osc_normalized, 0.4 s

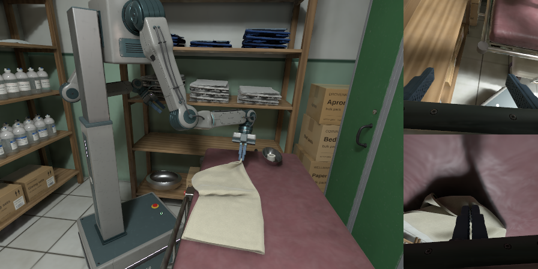R 420 -463 749, -38 -26 -89, 58 -81 -1, 3. L 313 145 889, 57 -45 -69, -62 -78 0, 110. Camera -334 -1102 1199, 59 74 -33, 79 -61 2

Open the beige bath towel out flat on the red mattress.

[0.326, -0.061, -0.196, -0.097, 0.126, 0.103, 1.00, 0.000, 0.000, 0.000, 0.000, 0.000, 0.000, -1.00]
